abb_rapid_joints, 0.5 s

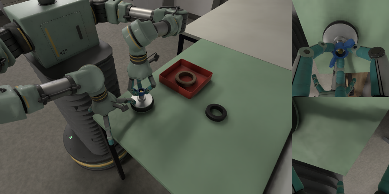R joints 98 27 -107 120 -116 80 -10, 407 -59 12, 4 12 -99, -17 -98 -13, 142, tips 0 -109 127, 95 55 129, -96 55 129. L joints 87 27 -78 113 -133 126 69, 433 85 90, 0 0 -100, 89 46 0, 28, tips 0 23 146, 19 -11 145, -18 -10 145. Torso joints 256. Camera 804 -247 582, -49 47 -73, 72 69 -3
T_ROB_R: MoveAbsJ [98.3,26.9,-107.1,120.3,-115.8,80.3,-9.7], vmax, fine, tool0;
T_ROB_R: g_MoveTo 142.1;
T_ROB_R: Set_thumb [0.0,-109.2,126.7];
T_ROB_R: Set_index [95.5,55.0,128.7];
T_ROB_R: Set_middle [-95.6,54.9,128.7];
T_ROB_L: MoveAbsJ [87.4,26.8,-77.6,112.6,-132.8,126.4,68.7], vmax, fine, tool0;
T_ROB_L: g_MoveTo 27.9;
T_ROB_L: Set_thumb [0.0,22.6,145.6];
T_ROB_L: Set_index [19.3,-10.9,145.4];
T_ROB_L: Set_middle [-18.4,-10.1,145.3];
Set_torso [255.9];

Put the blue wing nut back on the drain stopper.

T_ROB_R: MoveAbsJ [98.6,23.5,-109.5,117.9,-115.2,83.5,-10.3], vmax, fine, tool0;
T_ROB_R: Set_thumb [0.0,-101.9,131.5];
T_ROB_R: Set_index [95.8,55.1,128.4];
T_ROB_R: Set_middle [-95.8,55.0,128.4];
T_ROB_L: MoveAbsJ [85.6,26.5,-78.4,112.6,-134.1,125.0,69.4], vmax, fine, tool0;
T_ROB_L: g_MoveTo 12.9;
T_ROB_L: Set_thumb [0.0,11.5,140.7];
T_ROB_L: Set_index [5.2,-3.1,138.4];
T_ROB_L: Set_middle [-4.4,-1.2,138.2];
